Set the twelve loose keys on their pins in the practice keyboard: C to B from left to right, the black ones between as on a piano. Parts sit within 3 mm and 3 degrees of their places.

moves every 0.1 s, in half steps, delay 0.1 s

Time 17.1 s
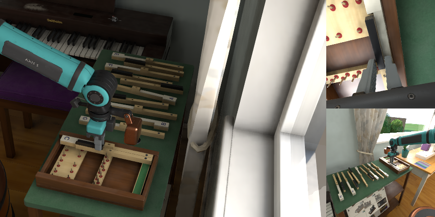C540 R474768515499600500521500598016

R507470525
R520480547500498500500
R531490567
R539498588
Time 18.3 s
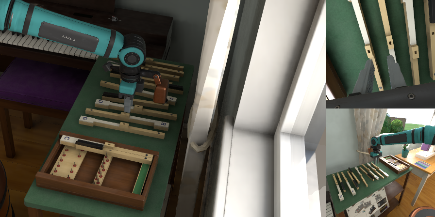C540 R495764560499600500518500598024

R535536581
R526538556502498500500
R516528536
R507514519
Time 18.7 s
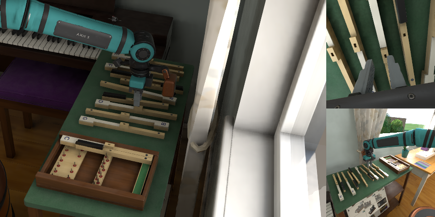C540 R502771575500600500517500599024

hold
hold
R498498498500500500500
hold
hold
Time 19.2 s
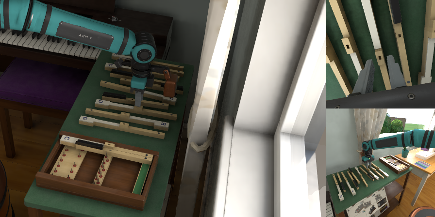C540 R503772576500600500517500599024

hold
hold
R500496498
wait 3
R496506499
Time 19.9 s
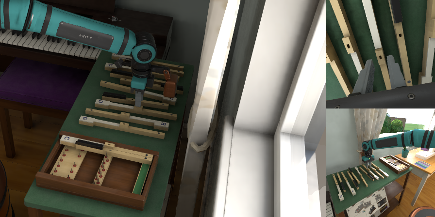C540 R503772576500600500517500599024

R496514499
R498522500
R498524500
R498522500
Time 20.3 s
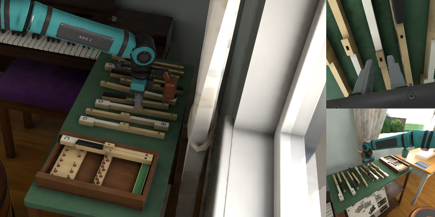C540 R503775576500600500517500599024

R498514498
hold
R498500500
hold
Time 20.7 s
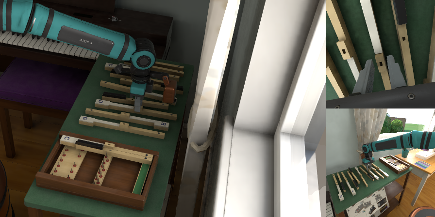C540 R503778576500600500517500599024

R498498500500500500476
hold
hold
hold
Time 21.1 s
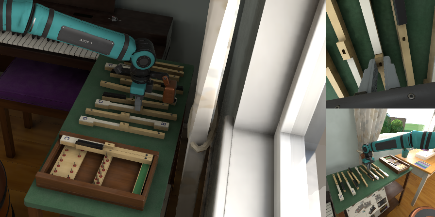C540 R503778576500600500517500599013

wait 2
R498482500
R498462498
R496430490
R490410479
R482412456
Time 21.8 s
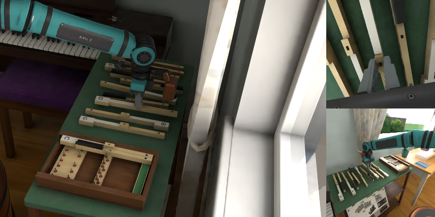C540 R503774576500600500517500599013

R474430433500502500500
R468460408
R461480391
R457496382498502500500
